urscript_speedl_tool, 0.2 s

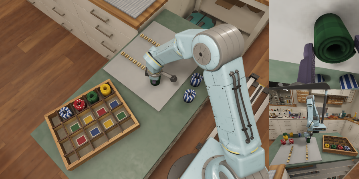R 40 844 465, 0 100 0, 22 0 97, 53. Base. Camera 910, -6 89 44, 100 7 0

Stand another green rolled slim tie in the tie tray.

speedl(in_tool([0.000, 0.000, 0.000, 0.00, 0.00, 0.00]), a=5)
rq_move(85)
set_base([0.000, 0.000, 0.00])
